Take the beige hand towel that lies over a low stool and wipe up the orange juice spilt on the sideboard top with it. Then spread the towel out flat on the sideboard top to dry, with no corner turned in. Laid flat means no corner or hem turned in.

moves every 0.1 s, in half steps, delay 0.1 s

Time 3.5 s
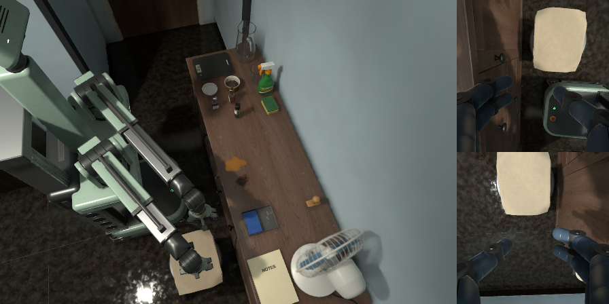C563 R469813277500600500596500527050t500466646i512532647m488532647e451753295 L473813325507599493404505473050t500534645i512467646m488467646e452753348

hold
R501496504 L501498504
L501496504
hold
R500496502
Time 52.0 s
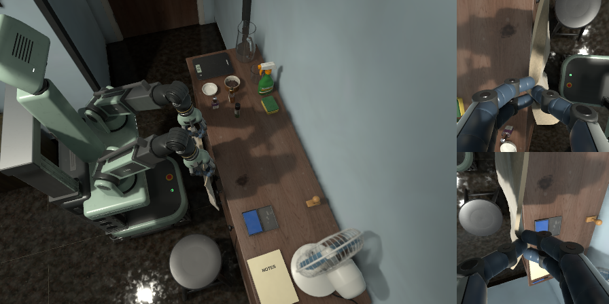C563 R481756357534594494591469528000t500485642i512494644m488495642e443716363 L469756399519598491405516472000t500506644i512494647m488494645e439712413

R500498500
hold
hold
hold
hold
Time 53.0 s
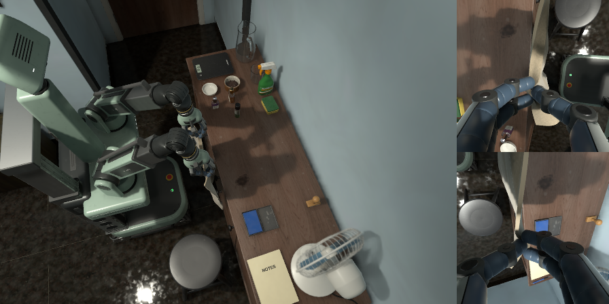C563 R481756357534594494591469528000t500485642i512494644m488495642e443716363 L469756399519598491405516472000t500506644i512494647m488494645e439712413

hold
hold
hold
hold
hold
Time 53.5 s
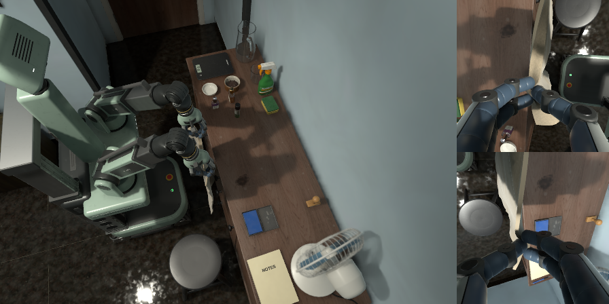C563 R481756357534594494591469528000t500485642i512494644m488495642e443716363 L469756399519598491405516472000t500506644i512494647m488494645e439712413

hold
hold
hold
hold
hold
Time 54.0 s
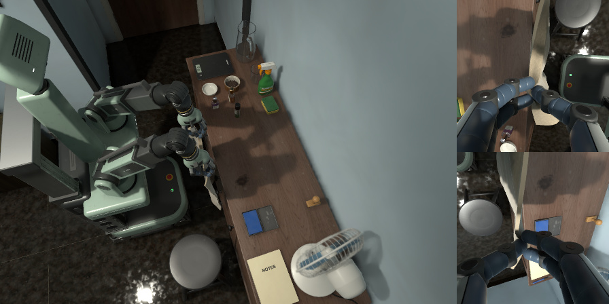C563 R481756357534594494591469528000t500485642i512494644m488495642e443716363 L469756399519598491405516472000t500506644i512494647m488494645e439712413

hold
hold
hold
hold
hold
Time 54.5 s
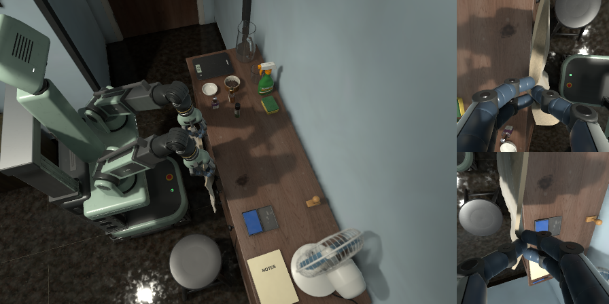C563 R481756357534594494591469528000t500485642i512494644m488495642e443716363 L469756399519598491405516472000t500506644i512494647m488494645e439712413

hold
hold
hold
hold
hold
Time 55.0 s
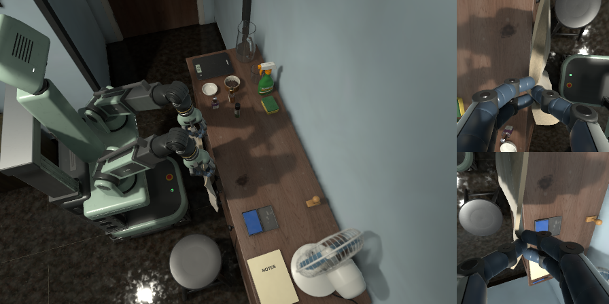C563 R481756357534594494591469528000t500485642i512494644m488495642e443716363 L469756399519598491405516472000t500506644i512494647m488494645e439712413

hold
hold
hold
hold
hold
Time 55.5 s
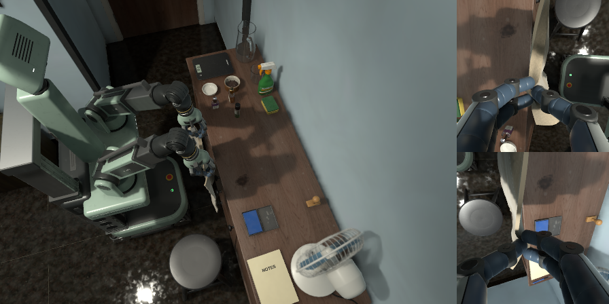C563 R481756357534594494591469528000t500485642i512494644m488495642e443716363 L469756399519598491405516472000t500506644i512494647m488494645e439712413

hold
hold
hold
hold
hold
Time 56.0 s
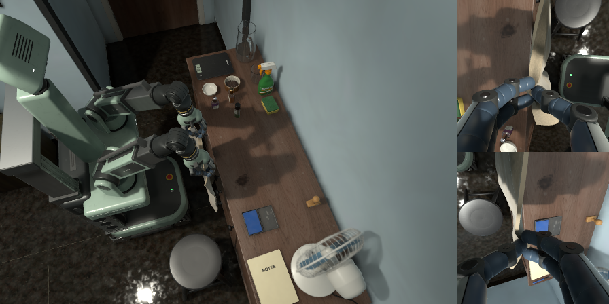C563 R481756357534594494591469528000t500485642i512494644m488495642e443716363 L469756399519598491405516472000t500506644i512494647m488494645e439712413

R515506506502500502500 L515504506500500502500
R535514512501500508500 L533512511501500504500
R564528520501500516500 L564526520505498509500
R591540526503500523500 L589540526506500515500
R610550532504500527500 L610550532509500518500
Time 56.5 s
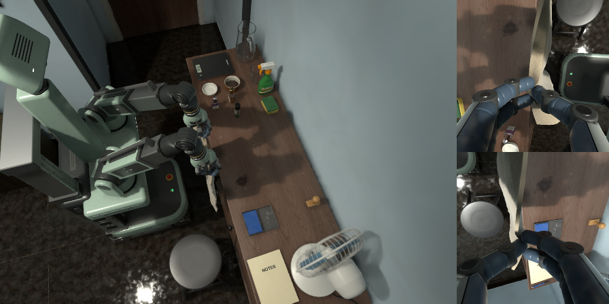C563 R490760359527596495593476528000t500485642i512494644m488495642e454718364 L477760401515599493405512472000t500506644i512494647m488494645e449714414

R622556535506500527500 L620558535509500520500
R622564535506500529500 L620564537509500518500
R616572534504500527500 L616572536508500513500
R606584533502498525500 L606584533
R597596529503498521500 L597596529502500500500
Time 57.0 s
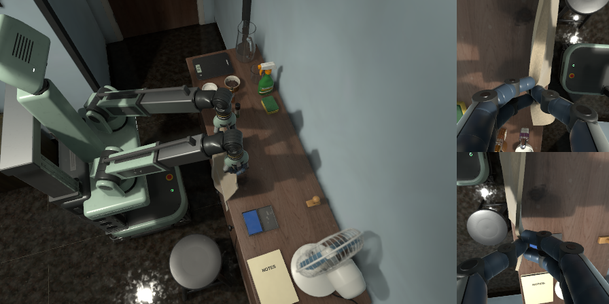C563 R512773365508600499596493527000t500485642i512494644m488495643e482723367 L499773407503600499404503473000t500507644i512494647m488494645e473721415

R589604528502500512500t500530482 L586604530499500494500
R585608526501500506500 L583608527498500488500
R581608525500500502500 L579608527497500483500
R579604525 L579604527495500479500
R577600524 L575598526495500479500
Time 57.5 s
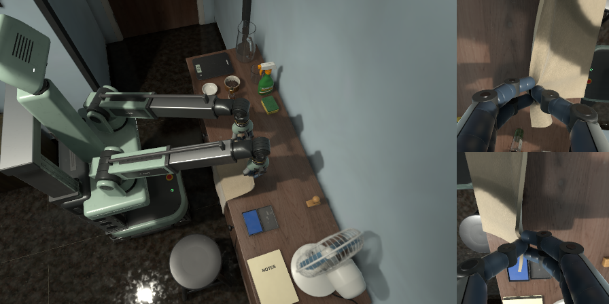C563 R532798371499600499596501527000t500485642i512494644m488495643e508743372 L520797413511599497404509473000t500506644i512494647m488494645e490743420

R573592524500500498500 L571592525496500477500
R573580524501500492500 L571580525497500477500
R573568524502500486500 L571568523496498473500
R571552523501500480500 L573552524496498471500
R567540523502500476500 L569542523496500471500
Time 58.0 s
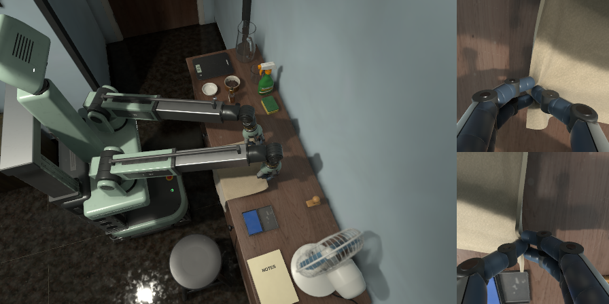C563 R547814375504600500596497527000t500485642i512494644m488495643e519756375 L534813417525597495407523472000t500506644i512494647m488494645e494757425

R554534519502500476500 L554536519498500475500
R539536512501500482500 L538536514499500484500
R519538507 L519538507
R508536503 L508538503
R500530500500500500500 L500530502500500500500
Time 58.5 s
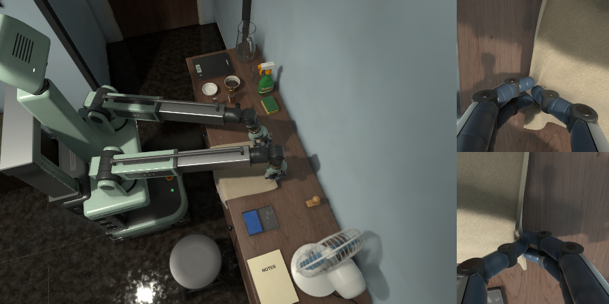C563 R556822378516599500595485527000t500485642i512494644m488495643e522764377 L544822420537592493410534471000t500506644i512494647m488494645e497767428

R496522499 L496522501
hold
L498504500
hold
R500498500
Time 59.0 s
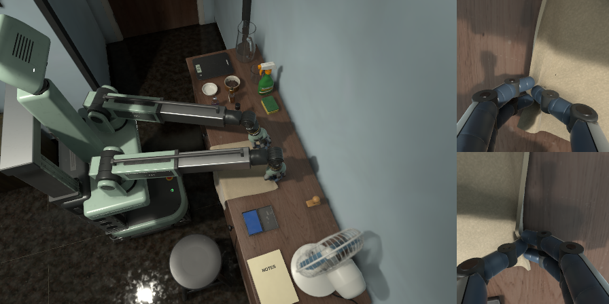C563 R556826378516599500595485527000t500485642i512494644m488495643e522768377 L544826420537593493410534471000t500506644i512494647m488494645e497771429

hold
hold
hold
hold
L498496500
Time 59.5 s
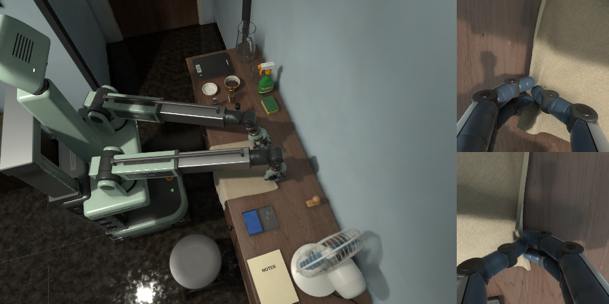C563 R556826378516599500595485527000t500485642i512494644m488495643e522768377 L544826420537593493410534471000t500506644i512494647m488494645e497771428

hold
hold
hold
L500496502
Rt500528484i500479486m500481488 Lt500467476i500529482m500525486
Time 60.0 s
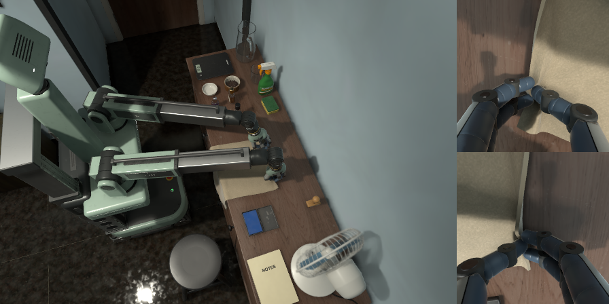C563 R556826378516599500595485527000t500485642i512494644m488495643e522768377 L544825420537593493410534471000t500506644i512494647m488494645e497771428

Rt500508499i500504501m500505502 Lt500483488i500514491m500511494
Rt500469507i500547508m500547509 Lt500510499i500488499m500487501
Rt500448504i500566505m500565506 Lt500527501i500474500m500474502
Rt500448500i500561500m500557501 Lt500530502i500471500m500471502
Ri500539494m500538494 Lt500521502i500480501m500481501
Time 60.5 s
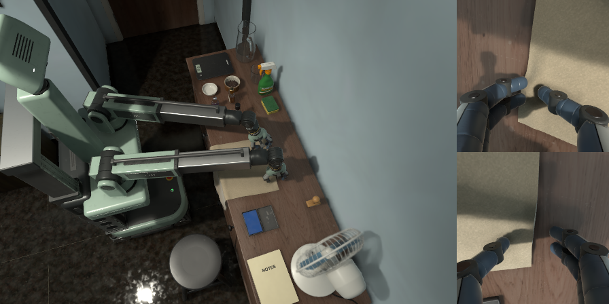C563 R556826378516599500595485527090t500443648i512550651m488550651e522768377 L544825420537593493410534471036t500527645i512474646m488474646e497771428

Rt500485495i500518495m500518495 Lt500508500i500492500m500493500
Rt500494498 Lt500501500
Rt500499500
Rt500502501i500501500m500501500
hold
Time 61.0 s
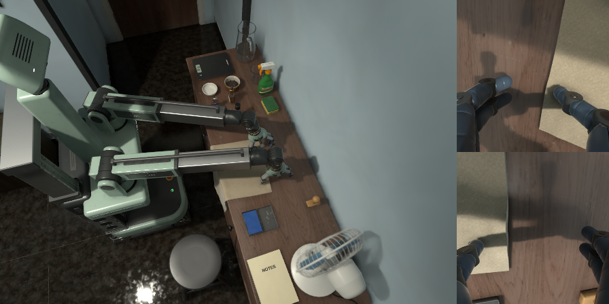C563 R556826378516599500595485527120t500430645i512567646m488567646e522768377 L544825420537593493410534471051t500535645i512467646m488466646e497771428

hold
hold
hold
hold
hold
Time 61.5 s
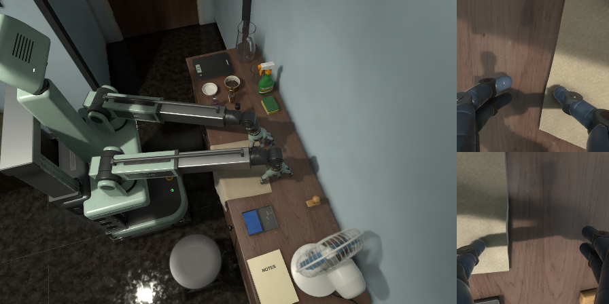C563 R556826378516599500595485527120t500431645i512568647m488567647e522768377 L544825420537593493410534471051t500535645i512467646m488466646e497771428

hold
R500494500 L498494500
R500490500 L498490500
R498482502 L498482500
R496476501 L496476499
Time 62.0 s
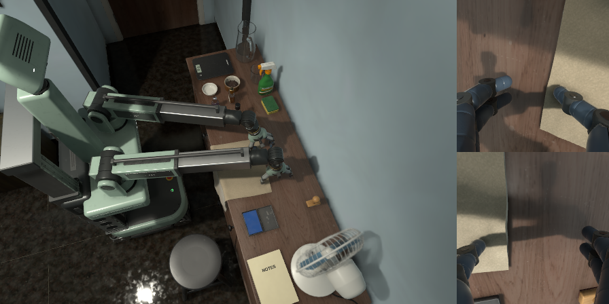C563 R556825378516599500595485527119t500431645i512568647m488567647e522767377 L544824420537593493410534471051t500535645i512467646m488466646e496770428

R488468498 L488468498
R480466497500498502500 L480464497
R482474497500494502500 L480458501
R485482504498486502500 L478446509
R487488508498476502500 L475424518
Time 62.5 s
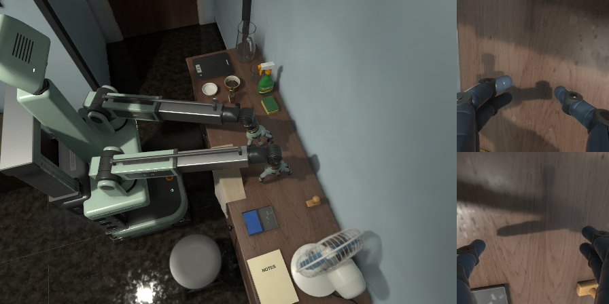C563 R554820378515599501595485529119t500431645i512568647m488567647e520763377 L541818420537593493410534471051t500535645i512467646m488466646e494765428

R486488514498468502500 L467402527500500502500
R483486518497460504500 L456388536
R481486519497456504500 L444392544501500504500
R481486519495454503500 L428414558501500508500
R481486519495454503500 L414438569502500514500
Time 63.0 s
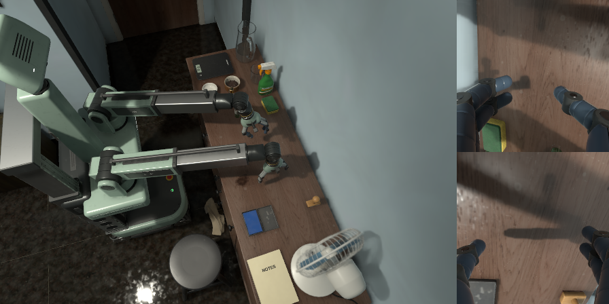C563 R551818381513599502584488553119t500431645i512568647m488567647e518761378 L533798426536593494410533472051t500535645i512467646m488466646e488749433

R480486521497454504500 L402460580503500519500
R480486521497454504500 L396472585503500521500
R481486519497454504500 L393478588505500521500
R481488519497454504500 L391480590505500521500
R481492519497456504500 L391480590505500521500
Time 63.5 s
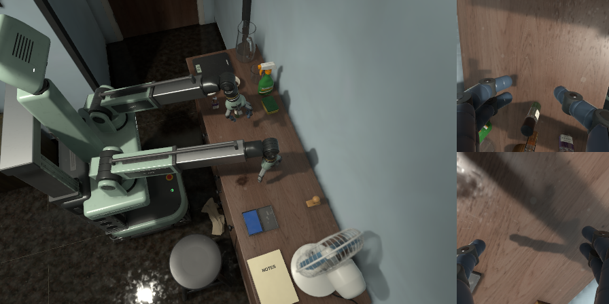C563 R547815385509600503562491578119t500431645i512568647m488567647e516759381 L512790444524597496406522472051t500535645i512467646m488466646e475740446

R481498519495456503500 L388482592503500523500
R481506519495454503500 L391482590503500523500
R481514519495454503500 L391482590503500521500
R481520519497454504500 L395482587505500519500
R481522519497454504500 L403484578505500517500
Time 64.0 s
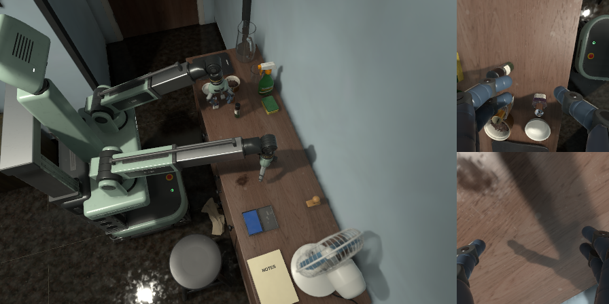C563 R542817389505600503530495595119t500431645i512568647m488567647e514760385 L487786465509600498404508473051t500535645i512467646m488466646e459736464

R481522519497454504500 L423488563504500513500
R481522519497454504500 L446490544
R479522519495454503500 L470494524
R481522519495454503500 L488496510502500502500
R481522519495456503500
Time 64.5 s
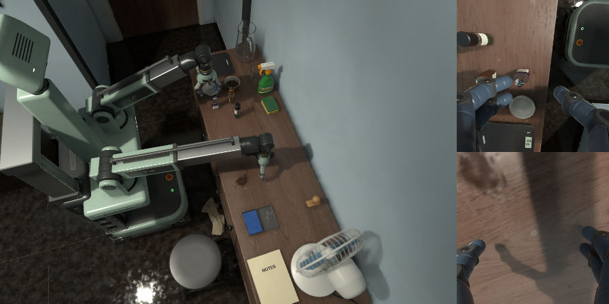C563 R538822393502600502497498600119t500431645i512568647m488567647e512764389 L476785474503600500404503473051t500535645i512467646m488466646e452734470

R483522518497460504500 L500498500
R483524516497466504500
R488526512498474502500
R493526507500484502500
R497526504
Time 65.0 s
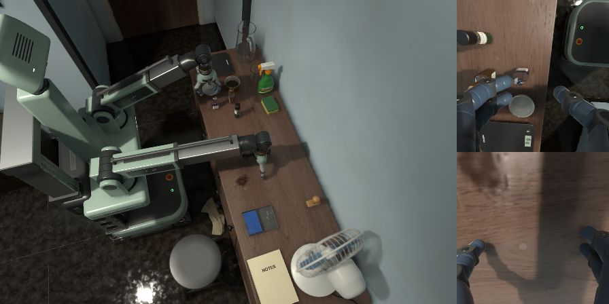C563 R535827396500600500474500597119t500431645i512568647m488567647e511769393 L476785474503600501404503473051t500535645i512467646m488466646e452734470

R498520502
R500514500
hold
R500504500500500500500
L500500500
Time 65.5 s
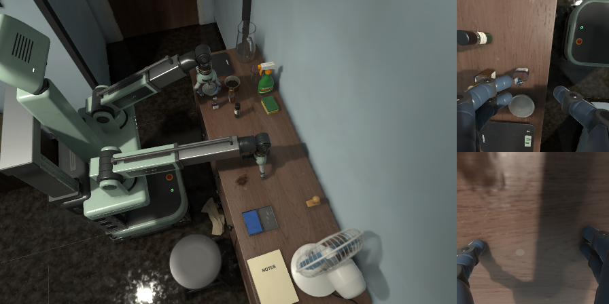C563 R535830397499600500473499596120t500431645i512568647m488568647e511771393 L476785474503600501404503473051t500535645i512467646m488466646e452734470

hold
Rt500501501
hold
hold
hold
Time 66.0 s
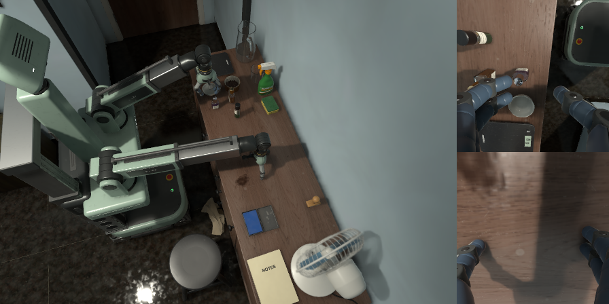C563 R535830397500600500473500596120t500431646i512568647m488568647e511771393 L476785474503600501404503473051t500535645i512467646m488466646e452735470

Ri500499500
L502500500
hold
hold
hold
